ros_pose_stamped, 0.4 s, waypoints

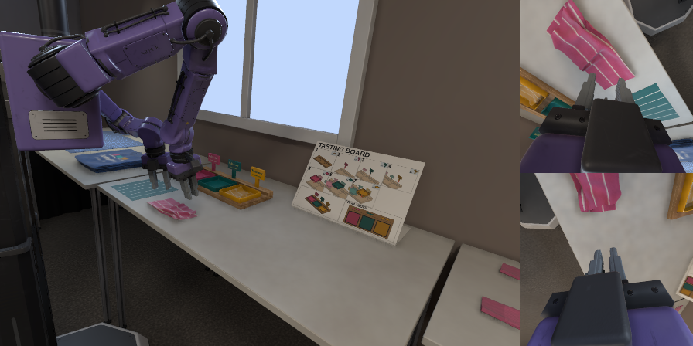R 370 -110 122, 23 7 -97, 93 28 24, 15. L 320 82 91, 14 3 -99, -80 60 -10, 39. Base. Camera 87 -959 473, 51 81 -29, 85 -51 8
right_pose: {position: {x: 0.3695, y: -0.1099, z: 0.1224}, orientation: {x: 0.590, y: 0.798, z: 0.099, w: 0.072}}
right_gripper: {position: 0.0151}
left_pose: {position: {x: 0.3204, y: 0.0820, z: 0.0913}, orientation: {x: -0.448, y: 0.891, z: -0.019, w: 0.071}}
left_gripper: {position: 0.0393}
base: {forward: 0.0000, left: 0.0000, turn_left: 0.000}

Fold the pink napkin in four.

right_pose: {position: {x: 0.3961, y: -0.1423, z: 0.1420}, orientation: {x: 0.594, y: 0.803, z: 0.040, w: 0.030}}
left_pose: {position: {x: 0.3441, y: 0.0612, z: 0.0758}, orientation: {x: -0.224, y: 0.974, z: -0.006, w: 0.023}}
left_gripper: {position: 0.0423}
